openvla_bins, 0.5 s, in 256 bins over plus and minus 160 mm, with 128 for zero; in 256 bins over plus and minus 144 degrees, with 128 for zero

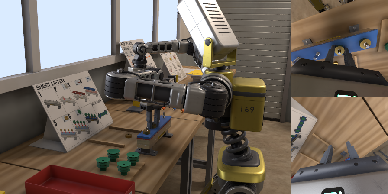R -28 -32 1591, -1 97 24, 83 -12 55, 43. L 32 115 1334, -2 97 23, -76 14 -64, 28. Base. Camera 526, 2 -97 -24

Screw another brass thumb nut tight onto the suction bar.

128 128 128 128 128 128 100 128 128 128 127 182 141 37 128 128 128
